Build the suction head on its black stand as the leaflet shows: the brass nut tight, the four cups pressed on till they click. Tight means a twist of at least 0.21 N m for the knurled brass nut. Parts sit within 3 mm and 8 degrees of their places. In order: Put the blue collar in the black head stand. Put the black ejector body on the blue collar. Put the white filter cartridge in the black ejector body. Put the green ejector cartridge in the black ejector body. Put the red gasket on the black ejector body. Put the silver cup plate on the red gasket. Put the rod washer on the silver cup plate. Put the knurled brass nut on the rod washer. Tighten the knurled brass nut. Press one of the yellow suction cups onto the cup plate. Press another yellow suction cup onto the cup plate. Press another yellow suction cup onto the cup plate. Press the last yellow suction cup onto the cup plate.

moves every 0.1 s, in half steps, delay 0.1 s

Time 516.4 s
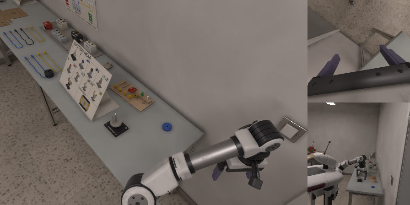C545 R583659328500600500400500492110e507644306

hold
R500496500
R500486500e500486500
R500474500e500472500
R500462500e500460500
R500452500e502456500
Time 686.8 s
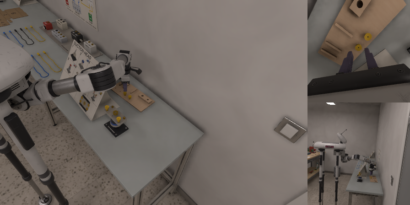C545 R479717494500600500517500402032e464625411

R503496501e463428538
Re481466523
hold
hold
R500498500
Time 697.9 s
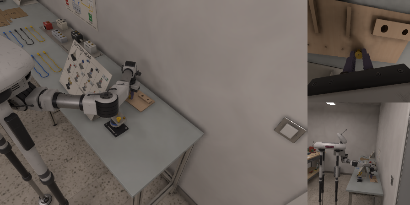C545 R488729486500600500594500465018e470655399

hold
hold
R503476501
R506448504
R517422504
R525410503500500500493
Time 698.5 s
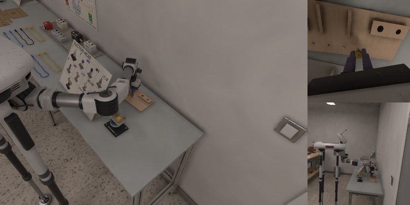C545 R489722487500600500594500465017e470652399

R530406488e495464493
R529408469
R526420445500500500504
R518432426
R513448413
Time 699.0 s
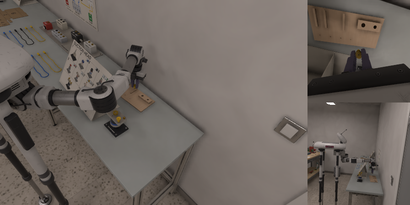C545 R496699479501600501594500465015e468642394

R508458405
R503470400
R500478397
R498488396
R493496395
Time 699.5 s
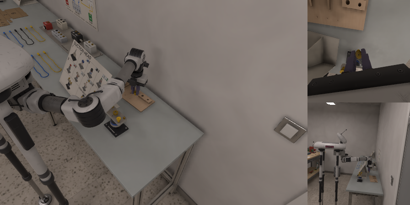C545 R497690453501600501594499465015e461637373

R487504396
R481508398
R471520404
R461532418
R456538455
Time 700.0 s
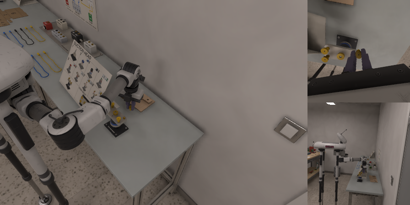C545 R491692427501600501594499465015e447638351

R461536489
R476524505
hold
R500500500501500502500
R500500500
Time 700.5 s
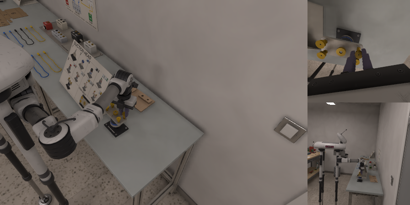C545 R485698424500600500594500465018e442641344

hold
R500508500
R500512500500500500490
R500516500
R500516500
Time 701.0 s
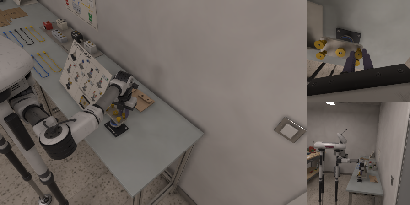C545 R485701424500600501594500465019e442642344

R500514500
R500512500
R500512500
hold
R500504500
R500496500
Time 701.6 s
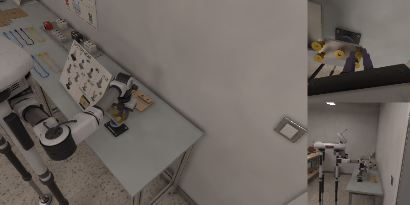C545 R485702424500600501594500465019e442643344

R500494500
hold
hold
R500494500500500500512
hold
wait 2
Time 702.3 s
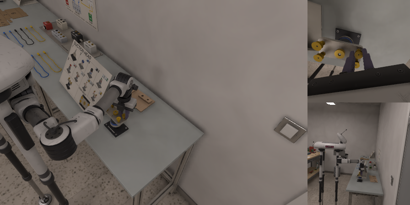C545 R485702424500600501594500465028e442643344

hold
hold
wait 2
R500480500
R500458500
R496442495
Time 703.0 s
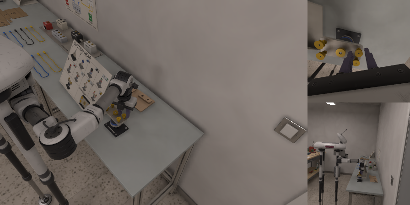C545 R485698424500600501594500465032e442642344

R491434493
R486426486
R483422483
R483432483
R487448488
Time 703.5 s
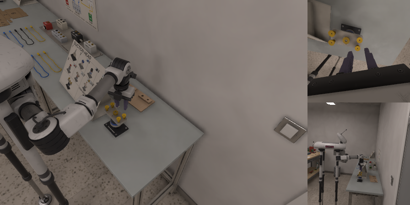C545 R481680421500600501594500465032e438634343

R493472492
R497490497
hold
hold
hold
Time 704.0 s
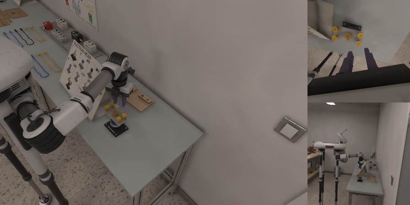C545 R480675420500600500594500465032e435630343

hold
hold
hold
hold
hold
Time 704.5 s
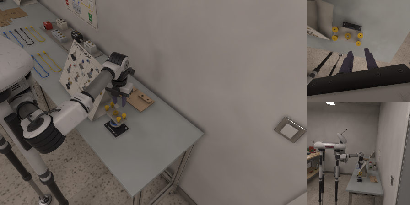C545 R480675420500600500594500465032e435630343

done
